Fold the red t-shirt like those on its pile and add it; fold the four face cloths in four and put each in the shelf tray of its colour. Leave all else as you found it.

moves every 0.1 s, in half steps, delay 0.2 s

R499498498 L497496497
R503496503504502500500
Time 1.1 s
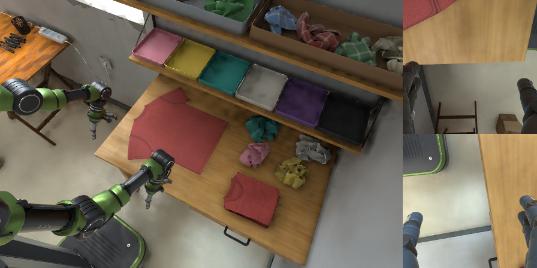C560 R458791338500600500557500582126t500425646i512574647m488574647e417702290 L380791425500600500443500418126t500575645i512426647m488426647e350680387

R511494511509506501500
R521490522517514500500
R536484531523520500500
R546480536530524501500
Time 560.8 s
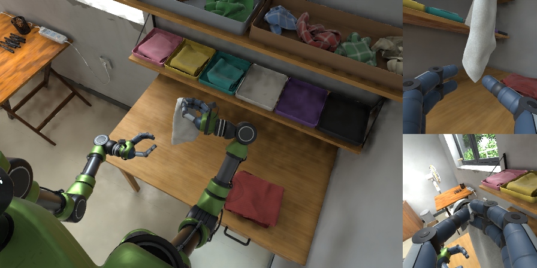C560 R493691389434512574575524562000t500493646i512509647m488505646e505729292 L450765389594487530531500405032t500525645i512476646m488476647e384743308

R511482502497486510500 L516514485502502495500
R511484502497486510500 L518514486502502493500
R511482502497486510500 L518516486502504493500
R511484500497488510500 L516514487502504495500
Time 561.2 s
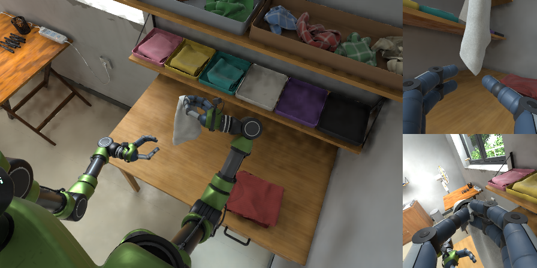C560 R495688390428510569568529567000t500493646i512509647m488505646e508725296 L453768387595484528529500404032t500525645i512476646m488476647e384742309

R509484501497490508500 L513512489502504495500
R506488500498492505500 L509508490
R504492499499494503500 L506506493
L502502495
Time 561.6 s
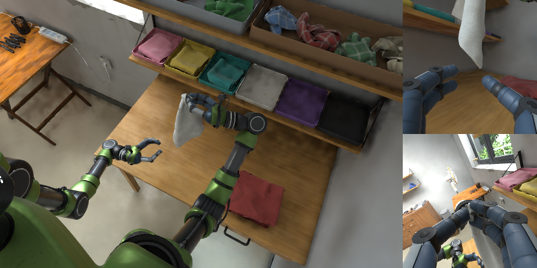C560 R497686390423507563561534571000t500493646i512508647m488505646e510722299 L456770385594480526527500404032t500525645i512476646m488476647e385742311

hold
hold
hold
hold
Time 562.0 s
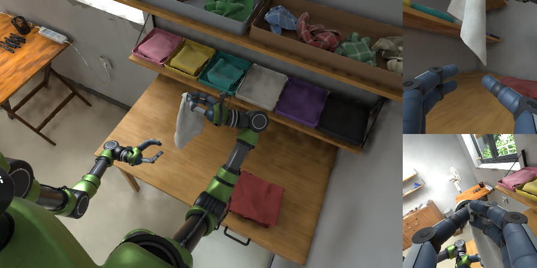C560 R497685390421507561559535573000t500493646i512508647m488505646e511721300 L457771384594479526526500404032t500525645i512476646m488476647e385742312

hold
hold
hold
hold
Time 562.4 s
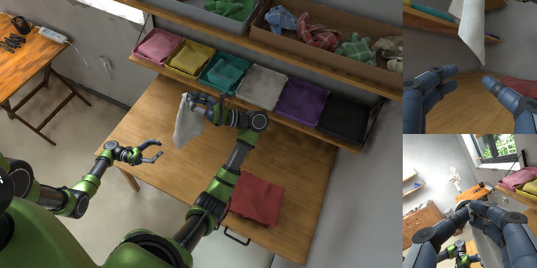C560 R497685390421507561559535573000t500493646i512508647m488505646e511721300 L457771384594479526526500404032t500525645i512476646m488476647e385742312

hold
hold
hold
hold
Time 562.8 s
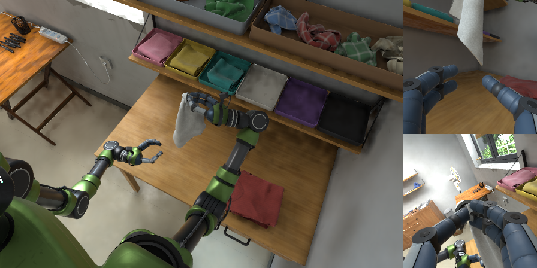C560 R497685390421507561559535573000t500493646i512508647m488505646e511721300 L457771384594479526526500404032t500525645i512476646m488476647e385742312

hold
hold
hold
hold
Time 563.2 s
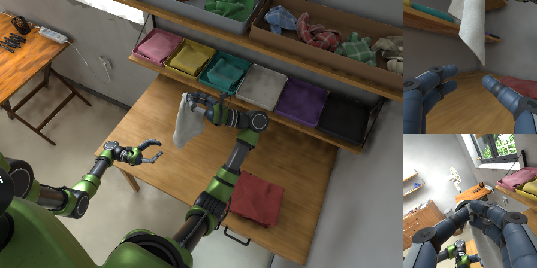C560 R497685390421507561559535573000t500493646i512508647m488505646e511721300 L457771384594479526526500404032t500525645i512476646m488476647e385742312

hold
hold
hold
hold
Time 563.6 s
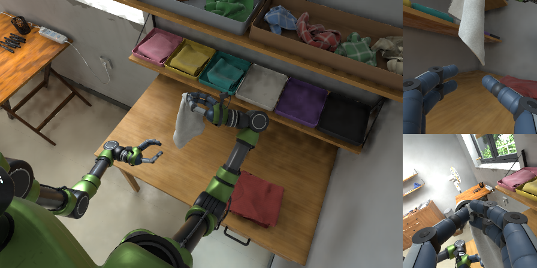C560 R497685390421507561559535573000t500493646i512508647m488505646e511721300 L457771384594479526526500404032t500525645i512476646m488476647e385742312

hold
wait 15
L505500496499500498500t500502500i500498500m500498500
L509500495496502495500t500504500i500496500m500496500
L519500493493502492500
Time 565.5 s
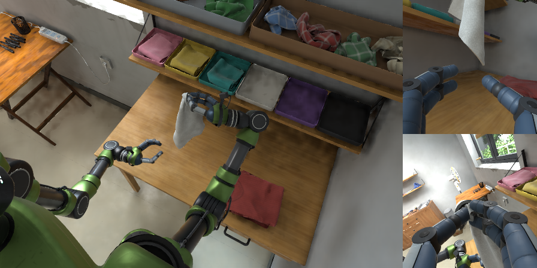C560 R497685390421507561559535573000t500493646i512508647m488505646e511721300 L457771384594479526526500404032t500525645i512476646m488476647e385742312

L524498491489502489500
L529498491489502487500
L529496493488504485500
L530496495488504485500
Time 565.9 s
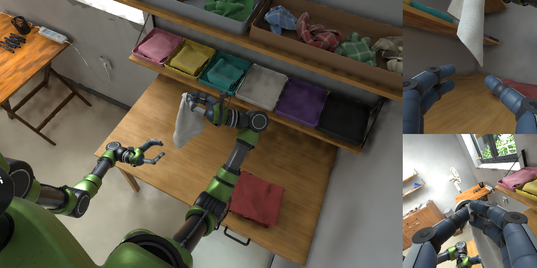C560 R497685390421507561559535573000t500493646i512508647m488505646e511721300 L459771384594477526525495403039t500529646i512472647m488473647e386742313

L533496496489504487500
L533494496487502488500
L535494497487502488500
L535492497489502489500
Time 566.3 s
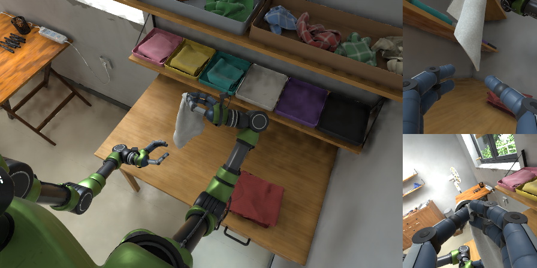C560 R497685390421507561559535573000t500493646i512508647m488505646e511721300 L465771383592471526523486404040t500529646i512472647m488472647e388741317

L536490499492502490500
L537486501
L537484503
L536480505
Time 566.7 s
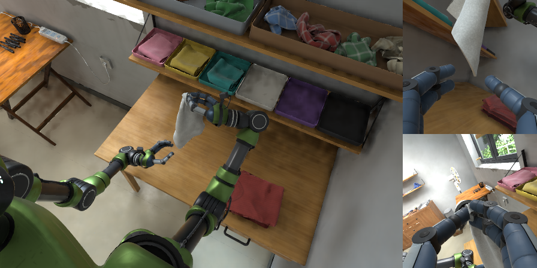C560 R497685390421507561559535573000t500493646i512508647m488505646e511721300 L471770383590466527520479404040t500529646i512472647m488472647e391740320

L534478506
L527480504
L520484503
L511490502
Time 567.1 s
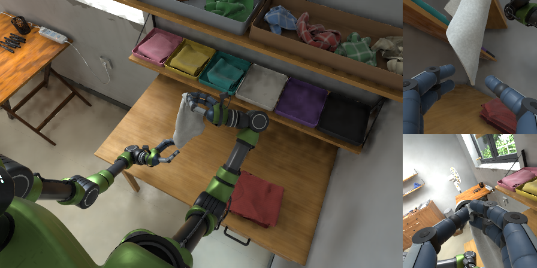C560 R497685390421507561559535573000t500493646i512508647m488505646e511721300 L477767384590465527520477405040t500529646i512472647m488472647e393740322

hold
hold
L499498498
hold
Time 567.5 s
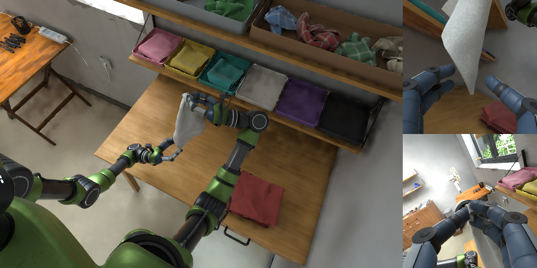C560 R497685390421507561559535573000t500493646i512508647m488505646e511721300 L480765385590466527520477405040t500529646i512472647m488472647e394739322

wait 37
Lt500499500i500501500m500501500
L501496497t500495500i500505500m500505500
L503496497
L505494496t500495500i500505500m500505500
L505494496t500495500i500505500m500505500
Lt500495500i500505500m500505500
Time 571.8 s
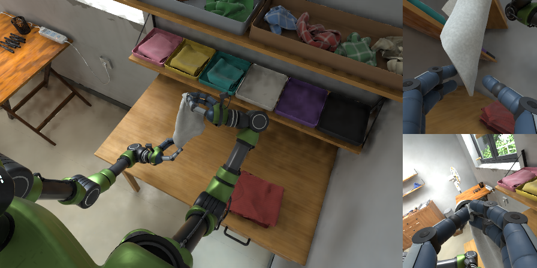C560 R497685390421507561559535573000t500493646i512508647m488505646e511721300 L480765384590466527520477405032t500525645i512476647m488476647e394739322

Lt500495500i500505500m500505500
Lt500495500i500505500m500505500
Lt500495500i500505500m500505500
Lt500495500i500505500m500505500
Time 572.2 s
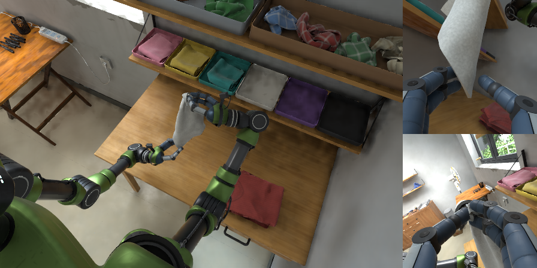C560 R497685390421507561559535573000t500493646i512508647m488505646e511721300 L481764384590466527520477405020t500519645i512482647m488482647e394739322

Lt500495500i500505500m500505500
Lt500495500i500505500m500505500
Lt500495500i500505500m500505500
Lt500495500i500505500m500505500
